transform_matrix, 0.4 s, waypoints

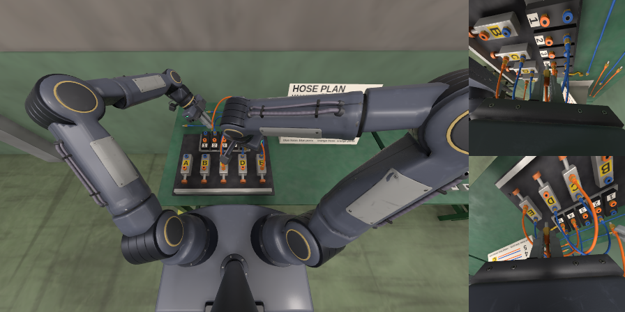R 350 -42 251, 30 -15 -94, 45 89 0, 10. L 511 109 181, -15 -55 -82, 97 -26 0, 10. Base. Head 0 60. Camera 40 0 715, 50 0 -87, 0 -100 0
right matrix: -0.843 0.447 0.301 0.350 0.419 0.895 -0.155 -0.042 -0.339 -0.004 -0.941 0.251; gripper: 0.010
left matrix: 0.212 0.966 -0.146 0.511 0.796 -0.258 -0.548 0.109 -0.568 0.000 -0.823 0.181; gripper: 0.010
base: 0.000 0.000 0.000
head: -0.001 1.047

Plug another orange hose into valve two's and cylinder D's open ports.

right matrix: -0.700 0.497 0.513 0.342 0.401 0.868 -0.294 -0.035 -0.591 0.000 -0.807 0.163; gripper: 0.000
left matrix: 0.198 0.966 -0.166 0.511 0.741 -0.258 -0.620 0.111 -0.641 0.000 -0.767 0.141; gripper: 0.000
base: 0.000 0.000 0.001
